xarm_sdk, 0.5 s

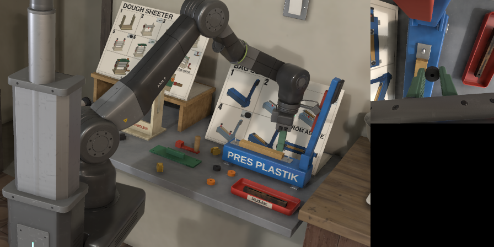R 510 -445 119, -1 1 -100, -100 -3 1, 24. Base. Camera -1113 -568 866, 88 24 -40, 30 -95 10
arm.set_servo_cartesian([510.0, -444.7, 118.8, 179.7, 0.4, -88.2])
arm.set_gripper_position(187)
base.move(0.0, 0.0, 0.0)

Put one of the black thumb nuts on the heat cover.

arm.set_servo_cartesian([527.0, -475.0, 103.2, 180.0, 0.2, -83.8])
arm.set_gripper_position(101)
